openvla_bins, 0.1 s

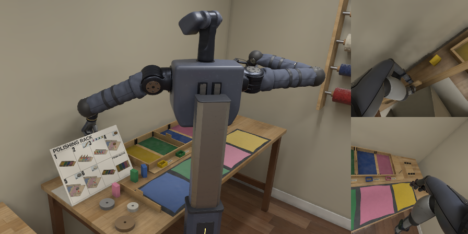R 385 -174 1817, -4 93 38, -14 -38 91, 96, tips 15 -12 123, 21 106 124, 4 106 125, -13 107 122, -28 104 102. L -469 138 1845, 29 95 10, 71 -15 -68, 0, tips 15 -38 124, 17 -54 126, 6 -45 63, -10 -43 56, -22 -42 50. Base. Camera 1009, 4 -93 -38

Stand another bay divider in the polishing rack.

128 128 128 128 128 128 255 128 128 128 128 128 128 128 128 128 128 128 128 128 128 128 138 124 137 128 128 128 0 128 128 128 128 128 128 128 128 128 128 128 128 128 128 128 128 128 128
